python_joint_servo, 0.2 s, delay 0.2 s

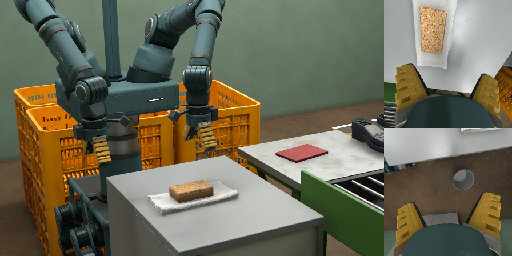R joints 19 50 14 90 -44 46 -68, 599 -256 126, 0 0 -100, 100 1 0, 87. L joints -5 64 12 74 -40 54 -51, 648 35 136, 1 0 -100, -100 -2 -1, 87. Torso joints 118. Camera 2213 -723 722, -87 41 -29, 43 90 -2
right.servo_j([0.328, 0.874, 0.239, 1.578, -0.772, 0.796, -1.187])
right.gripper.move(0.087)
left.servo_j([-0.081, 1.116, 0.215, 1.286, -0.695, 0.938, -0.895])
left.gripper.move(0.087)
torso.move(0.118)

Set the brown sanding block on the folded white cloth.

left.servo_j([-0.046, 1.053, 0.241, 1.380, -0.723, 0.929, -0.872])
